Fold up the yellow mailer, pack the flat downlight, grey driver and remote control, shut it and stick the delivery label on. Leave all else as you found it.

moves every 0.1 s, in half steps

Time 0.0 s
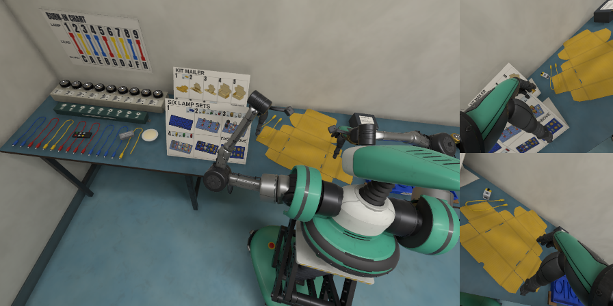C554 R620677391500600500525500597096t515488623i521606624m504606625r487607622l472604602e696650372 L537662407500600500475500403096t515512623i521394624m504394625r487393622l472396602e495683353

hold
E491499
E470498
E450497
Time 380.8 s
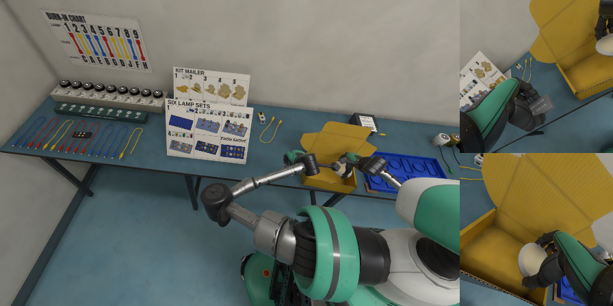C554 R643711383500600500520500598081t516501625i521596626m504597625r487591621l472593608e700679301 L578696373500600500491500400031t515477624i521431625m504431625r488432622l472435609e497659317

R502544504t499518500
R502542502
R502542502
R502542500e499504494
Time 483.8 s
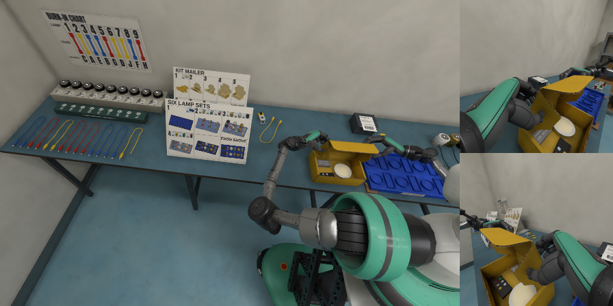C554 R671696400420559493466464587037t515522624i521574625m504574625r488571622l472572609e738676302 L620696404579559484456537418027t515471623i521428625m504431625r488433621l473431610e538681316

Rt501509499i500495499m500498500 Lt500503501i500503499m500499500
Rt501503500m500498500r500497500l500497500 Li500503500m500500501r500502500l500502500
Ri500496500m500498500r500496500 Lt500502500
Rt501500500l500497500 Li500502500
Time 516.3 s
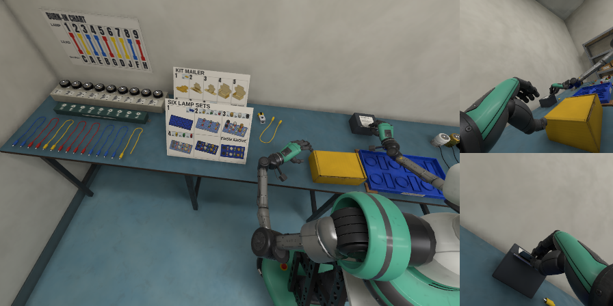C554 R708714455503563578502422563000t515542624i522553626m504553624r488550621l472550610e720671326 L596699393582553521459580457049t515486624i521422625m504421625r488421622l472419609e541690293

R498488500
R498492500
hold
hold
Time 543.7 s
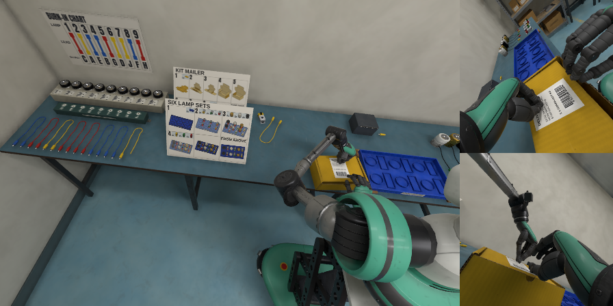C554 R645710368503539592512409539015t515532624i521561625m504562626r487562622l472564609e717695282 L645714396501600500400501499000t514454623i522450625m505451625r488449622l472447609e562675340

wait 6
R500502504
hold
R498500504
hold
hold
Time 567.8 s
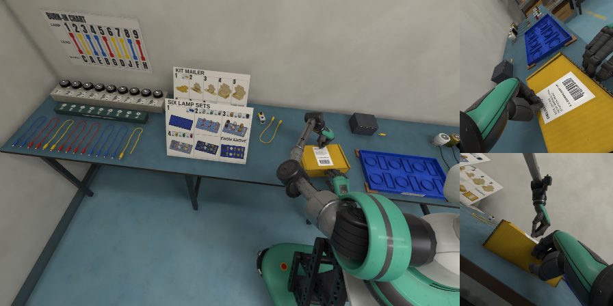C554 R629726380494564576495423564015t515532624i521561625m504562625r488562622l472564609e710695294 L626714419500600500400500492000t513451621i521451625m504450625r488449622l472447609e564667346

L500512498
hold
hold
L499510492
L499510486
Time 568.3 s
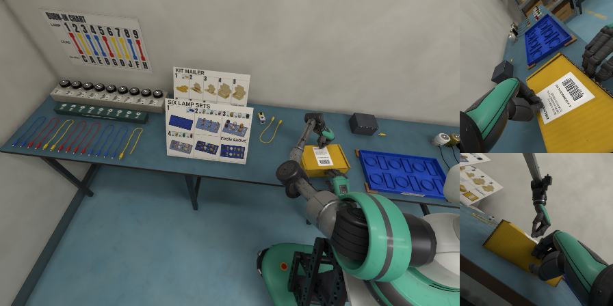C554 R629726380494564576495423564015t515532624i521561625m504562625r488562622l472564609e710695294 L626714418500600500400500492000t513451621i521451625m504450625r488449622l472447609e563668346

L500512482
L500512480
L502510478
L502512476
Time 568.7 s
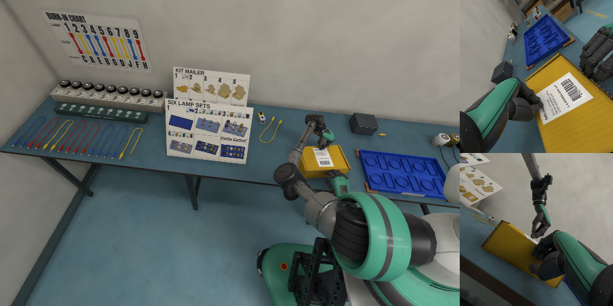C554 R629725379494564577495423564013t515532624i521561625m504558624r488562622l472564609e711695294 L626714416500600501400500491000t513451621i521451625m504450625r488449622l472447609e561669344

L503512474
Rm500507503 L503512472
Rm500509504 L505514469
Ri500504501m500512505 L505514467
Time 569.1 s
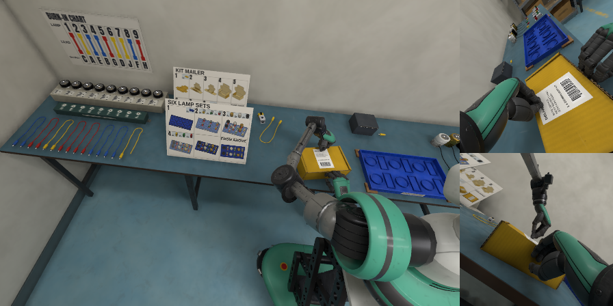C554 R629725378494563577495423563009t515532624i521558624m504553622r488561622l472564609e711695294 L626714414500600503400500491000t513451621i521451625m504450625r488449622l472447609e559670343

Ri500505502m500514506r499501500 L507514465
R502504518498498500500i500507502m499516506r499502500 L508516463
R502504520i500508502m499518506 L510516459
Ri501509502m499520507r499503500 L510516455
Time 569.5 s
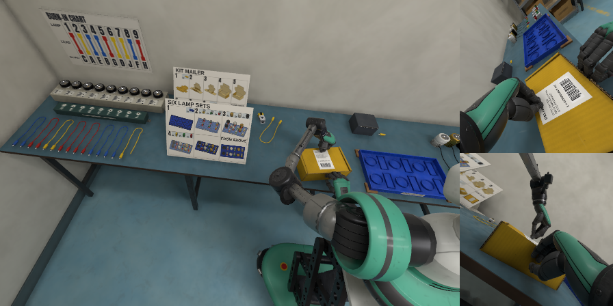C554 R629725377493563578495422563007t515532624i520556624m504552622r487559621l472564609e711695293 L625714412500600504401500490000t513450621i521451625m503449625r488449622l472447609e557671341

Ri501511503m500522507r500504501 L511518453t506480489
Ri501512503m500524508r500505501 L513518450
Ri501513504m500527508r500506502 L515520448
R500500502500500500500i501514504m500528508 L500500502500500500500t506482490i498513493m502509495
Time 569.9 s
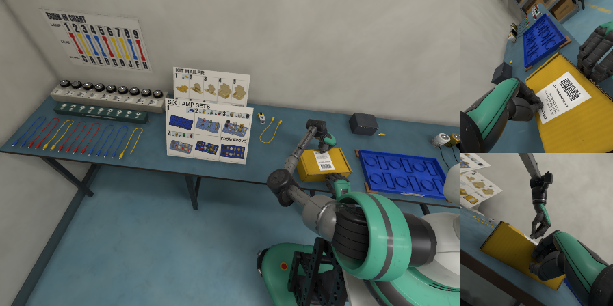C554 R629725375494562578496422562008t515532624i521557624m504553622r488560621l472564609e711695292 L625714410500600506401500489000t512450621i521452625m503448626r488449622l472447609e555672339

Ri501516504m500530508r499507502 Lt504492497i499506497m502505497r500498500l500498500
Rm500526506r500502501 Lt503505502i499498500m501499499r500497500l500496500
R499500506i500497499m500508501r500498500 Lt502511504i499495501m500497500r500497500
Ri499492498m500497500r500497499 Lt502510503r500498500
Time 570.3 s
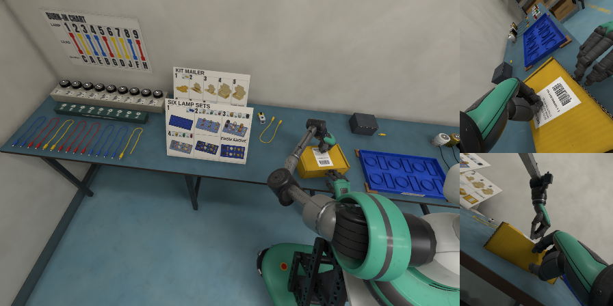C554 R629725376494562578496422562028t515532624i522568627m504581630r487564622l472564609e711695292 L625714411500600505401500489000t513452622i522448625m504447625r488446622l472444609e555672340

Ri499492499m500492499
R501500494i500496499m500486497 L500498500i499498500
R500500484m500486496 L502494500
R502502476m500490497 L502490500
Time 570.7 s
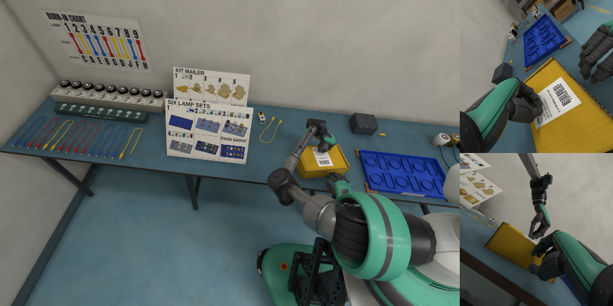C554 R629725375493563578496422562018t515532624i521562625m504567627r487562621l472564609e712695292 L625714411500600505401500489000t515460624i521446625m504446625r488445622l472444609e555672340

R503502474m500495498 L500490500
R514500479 L499492494498500500500
R535494491498498500500m500499500 L502496484
R554490501 L503500474496500500500
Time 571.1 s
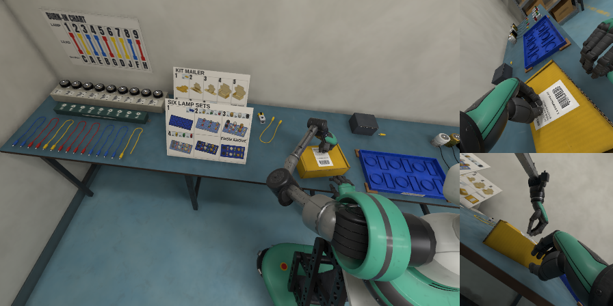C554 R634724371493563577495423563015t515532624i521562625m504562625r487562621l472564609e716694289 L626712409500600504401500489000t515460624i521445625m504446625r488445622l472444609e555672340

R563488506498498498500e560472498 L503500472494500499500
R563486506498496498500 L503498472494498499500
R563484506 L503500474494498501500
R563486504498498500500 L504504478
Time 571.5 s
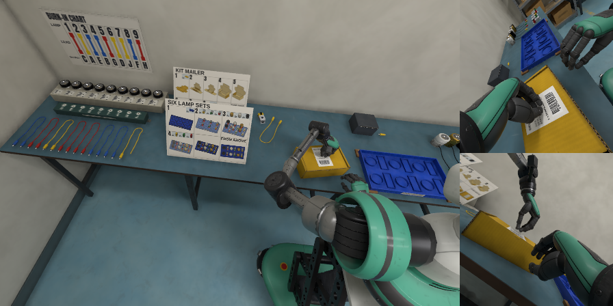C554 R647721372492564576493423564015t515532624i521562625m504562626r487562621l472564609e728688288 L626712403500600500401500489000t515460624i521445625m504446625r488445622l472444609e552673337

R563488504498498498500 L503506488
R553490503 L502508496
R526496501 L500506500
R506500499500500500500
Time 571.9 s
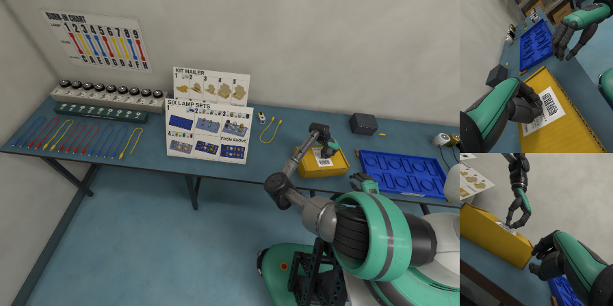C554 R656720372491565575492424565015t515532624i521562625m504562626r487562621l472564609e737682286 L627713402500600500401500489000t515460624i521445625m504446625r488445622l472444609e552674337

R500500500
hold
L500502500
L500506500
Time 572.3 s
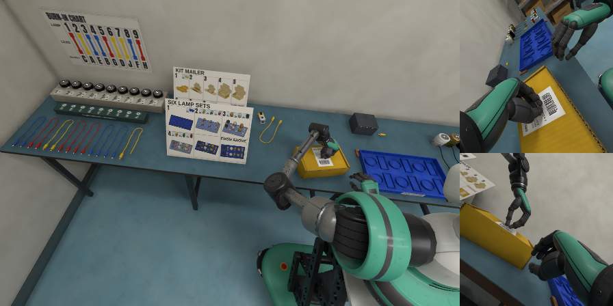C554 R656720372491565575492424565015t515532624i521562625m504562626r487562621l472564609e737682286 L627714402500600500401500488000t515460624i521445625m504446625r488445622l472444609e552674337

L500510500
L500512500
L500514500
Lm501499500
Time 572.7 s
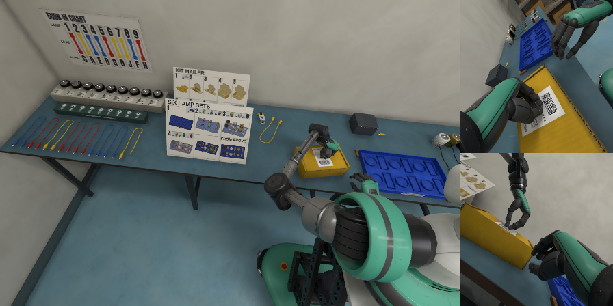C554 R656720372491565576492424564015t515532624i521562625m504562626r487562621l472564609e737682286 L627714402500600500401500488000t515460624i521446625m504446625r488445622l472444609e552674336

L500514500498500500500
hold
hold
L500512498i501500500
Lm499500501
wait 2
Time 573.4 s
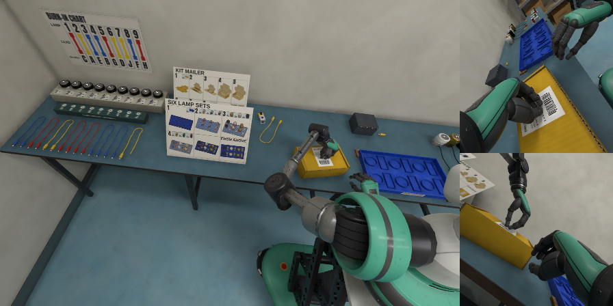C554 R656720372491565575492424565015t515532624i521562625m504562626r487562621l472564609e737682286 L627714402500600500401500488000t515461624i522446625m504446625r488445622l472444609e553674337

L498496500m500499501
L498492498t500500501i499500500
L501492492
L502496482
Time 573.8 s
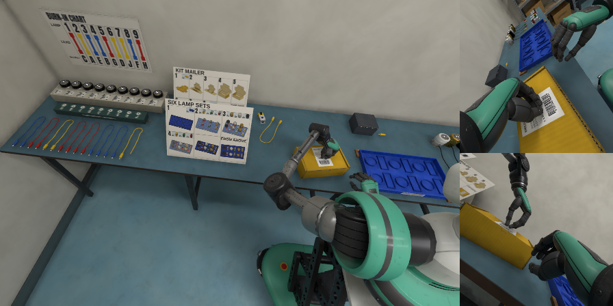C554 R656720372491565575492424565015t515532624i521562625m504562626r487562621l472564609e737682286 L627714401500600499401500488000t515461625i521446625m504446626r488445622l472444609e552674336

L502498476502500500500t500500499m500500499
L504498478
L503504486
L500510496
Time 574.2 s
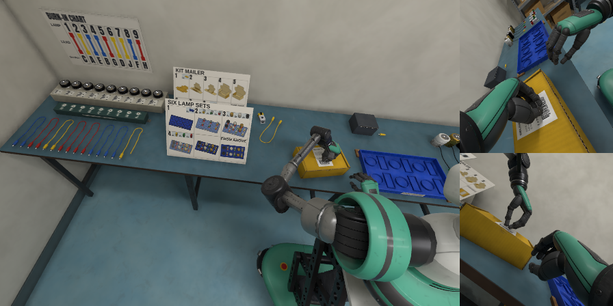C554 R656720372491565575492424565015t515532624i521562625m504562626r487562621l472564609e737682286 L627714397500600500401500488000t515461624i521446625m504446625r488445622l472444609e550675334

hold
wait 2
L500502500
L500506500
L500510500
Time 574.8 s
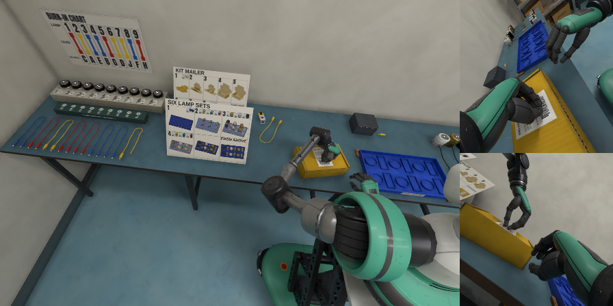C554 R656720372491565575492424565015t515532624i521562625m504562626r487562621l472564609e737682286 L627715397500600500401500488000t515461624i521446625m504446625r488445622l472444609e550675334

L500512500t500497499i500501499r500502500l500501500
L500512500t501493498i500504499m500501500r500499500l501500500
Lt501492498i500504499r500499500
Lt501491497m500502499l500499500
L502512500t501491497i500504498
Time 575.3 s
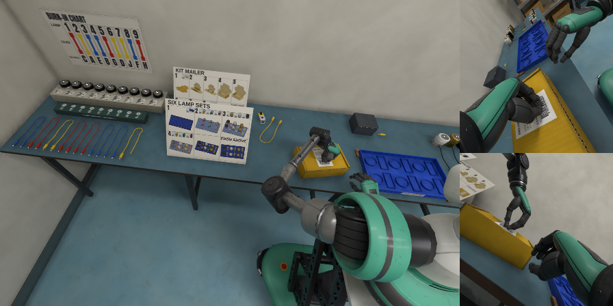C554 R656720372491565575492424565015t515532624i521562625m504562626r487562621l472564609e737682286 L627715397500600500401500488000t515458623i521448625m504447624r488445622l473443609e550675334

Lt501490496m500502499
Lt501491497
Lt501492497
Lt501491497
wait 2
L500496500
L502490498t501492497
L501492494t501493498
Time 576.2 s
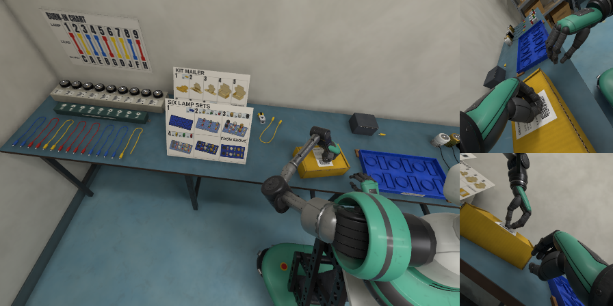C554 R656720372491565575492424565015t515532624i521562625m504562626r487562621l472564609e737682286 L627714397500600500401500488000t515456623i521447625m504448624r488445622l472443609e550675334

L501496486t500505502i500499501m500497502
L500498500
Lm500498501
L500500504
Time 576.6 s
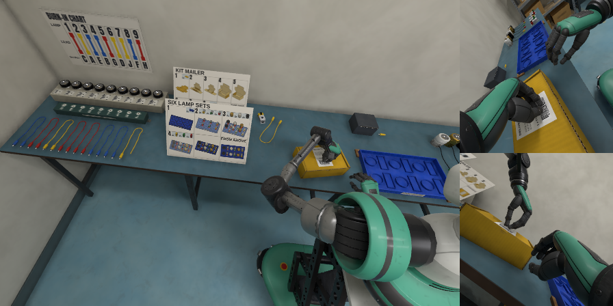C554 R656720372491565575492424565015t515532624i521562625m504562626r487562621l472564609e737682286 L627714397500600500401500488000t515460624i521446626m504446625r488445622l472443609e550675334

hold
hold
L501498492
L501498486
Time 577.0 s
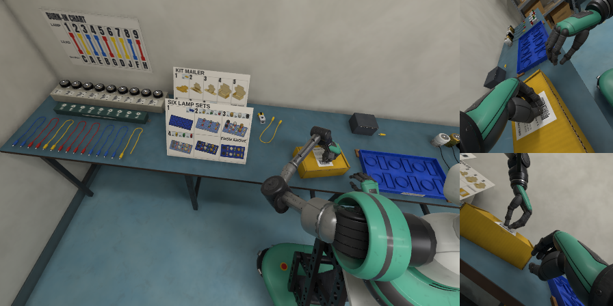C554 R656720372491565575492424565015t515532624i521562625m504562626r487562621l472564609e737682286 L627714396500600500401500488000t515461625i521446626m504446625r488445622l472443609e549675333

L502498482
L502498484
L503498490
hold
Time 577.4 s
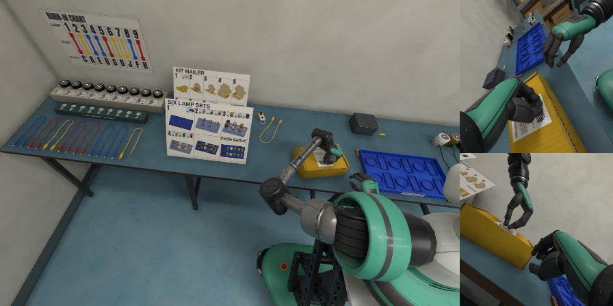C554 R656720372491565575492424565015t515532624i521562625m504562626r487562621l472564609e737682286 L628713393500600500401500488000t515461625i521446626m504446625r488445622l472443609e548676332

L500500498
hold
L500500500
L500504500
L500508500
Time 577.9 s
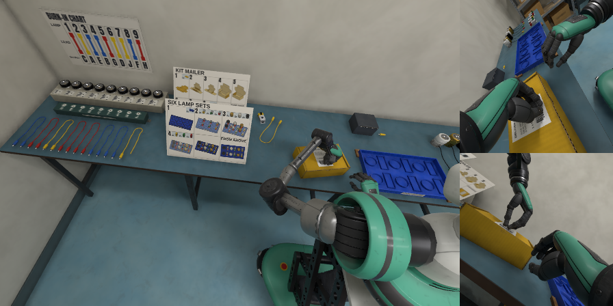C554 R656720372491565575492424565015t515532624i521562625m504562626r487562621l472564609e737682286 L628714393500600500401500488000t515461625i521446626m504446625r488445622l472443609e548676332

L500512500
L500512500
L500512500
L500514500
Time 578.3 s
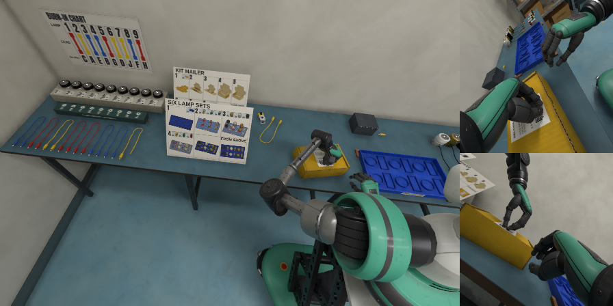C554 R656720372491565576492424565015t515532624i521562625m504562626r487562621l472564609e737682286 L628715393500600500401500488000t515461624i521446626m504446625r488445622l472443609e548676332

L500514500500500500500
hold
hold
L500512498
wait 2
R510480499t500496500i500503500m500503500r500503500l500504500 L500498500t499502500i500497500m500497500r500498500l500498500
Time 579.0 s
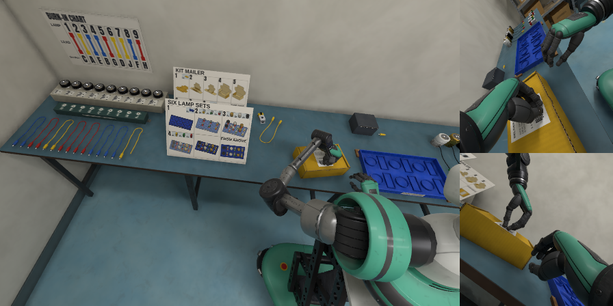C554 R656720372491565575492424565015t515532624i521562625m504562626r487562621l472564609e737682286 L628715393500600501401500488000t515461624i521446626m504446625r488445622l472443609e548676332

R520460498t500491500i500509500m500509500r500509500l500509500 L500484500t499509499i500492500m500492500r500492500l500492500
R524452498t500486500i500514500m500514500r500512500l500512500 L500470500t500516499i500487500m500487500r500491499l500490500
R524454500t500483500i500516500m500516500r501513500l501513500 L496464498t501517500i500484500m500485500r500488500l500486500
R531460505498500500500t500483500i500517500m500517500r500515501l500517499 L476462496502496496500t501517500i500482500m500483500r500486500l500487501
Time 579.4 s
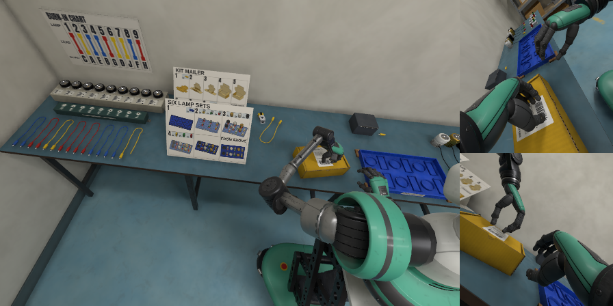C554 R661710372491565575492424565049t515515624i521579625m504579626r488577622l473580610e742677284 L627709393501600501401501488033t515477624i521430626m504430625r488432621l472429609e547675332

R539466510496502500500t500482500i500517500m500517500r500517500l501514499 L451462497501490494500t500516500i500482500m500482500r500482501l500483500
R543472512494502499500t500482500i500517500m500517500r500520500l500513497 L439464496501486492500t500517500i500483500m500482500r500480500l500481499
R545472512494502499500t500483499i500516499m500517499r500518499l500513495 L439464494501486492500t500518500i500483500m500483500r500479500l500482496
R547470509494502499500t500487499i500512499m500513500r500515500 L441464492501488492500t500518500i500483500m500483500r500481500l500485495
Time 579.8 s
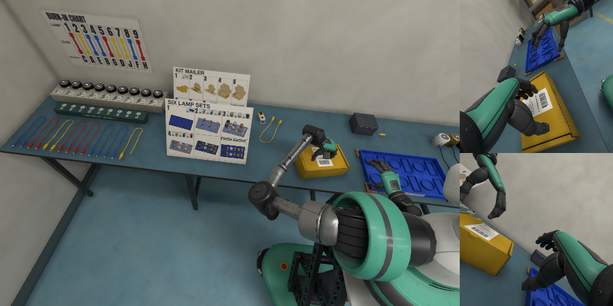C554 R671704374493569572492427568094t515493624i521602625m504601625r487601622l472598606e749669283 L615701392506600503403507479078t515499624i521406626m504407625r488406622l472407608e537673326

R545470510494502501500m500508500r500508500l500508496 L443462494501488492500t500516499i500486499m500485500r500484500l501491496
R545470510494502501500m500503500r500503500 L441462494501486492500i500492498m500490500
R547472509494502499500 L439464494499486492500l500494497
R547472509494502499500 L437470492501484492500
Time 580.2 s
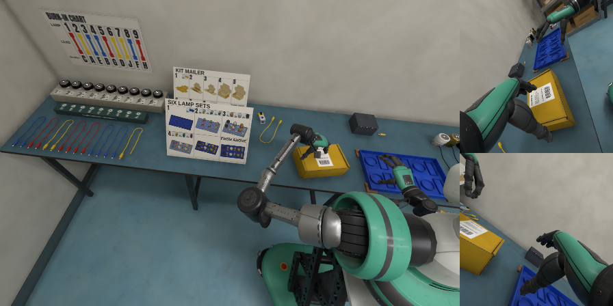C554 R681698376494572569493431572096t515488623i522605624m504606626r487607622l472604602e755659281 L603693390512599504406513469096t515512623i521398626m504394625r488394622l472397603e527668319

R545472510494502499500 L437476492501480492500
R543472510492502499500 L435482490501476494500
R543472510494502501500 L435484488501474494500
R543470510494502501500 L434486486503474494500
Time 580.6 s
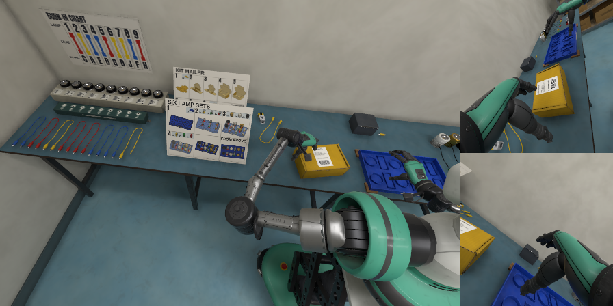C554 R690692378495575566494434575096t515488623i521605624m504606625r487607622l472604602e759648279 L589689388517598509414519453096t515512623i521399626m504394625r488394622l472396603e517660307

R541472508494502499500 L438488486503476494500
R527482505 L461492490502484498500
R510494501
hold
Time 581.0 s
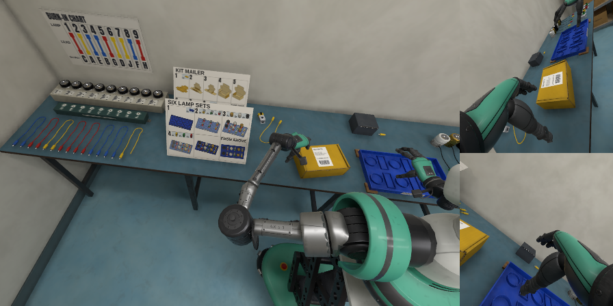C554 R694689378495577564494436577096t515488623i521605624m504606625r487607622l472604602e761641278 L582687387517598512419521445096t515512623i521399626m504394625r488394622l472396603e512654298

hold
hold
hold
hold
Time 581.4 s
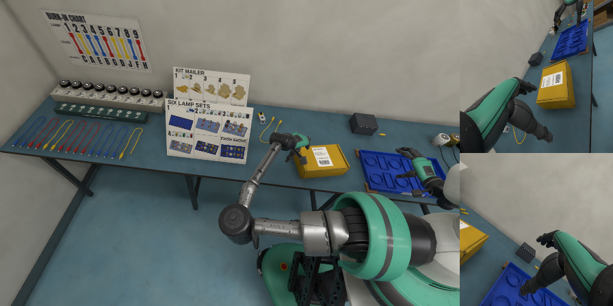C554 R694689378496577564494436577096t515488623i521605624m504606625r487607622l472604602e761641278 L582688387517598512419521445096t515512623i521399626m504394625r488394622l472396603e512654298

L500500500
hold
hold
hold
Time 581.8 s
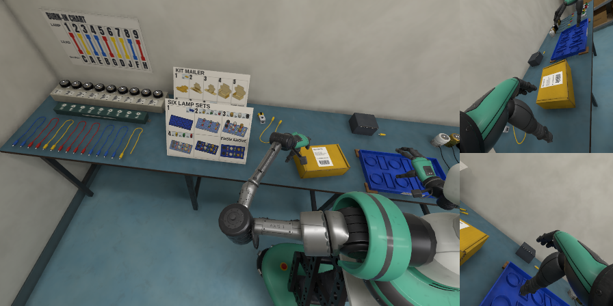C554 R695689379496577564494436577096t515488623i521605624m504606625r487607622l472604602e761641278 L582688387517598512419521445096t515512623i521399626m504394625r488394622l472396603e512654298

hold
hold
hold
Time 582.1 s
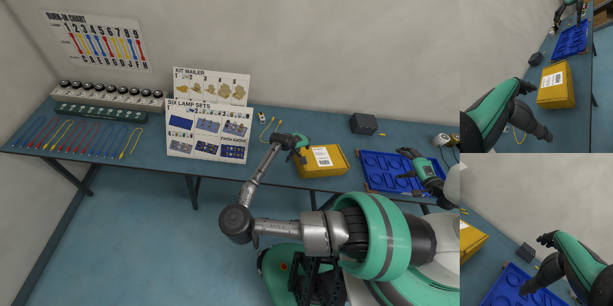C554 R694689378496577564494436577096t515488623i521605624m504606625r487607622l472604602e761641278 L582688387517598512419521445096t515512623i521399626m504394625r488394622l472396603e512654298

hold
hold
hold
hold
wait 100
done
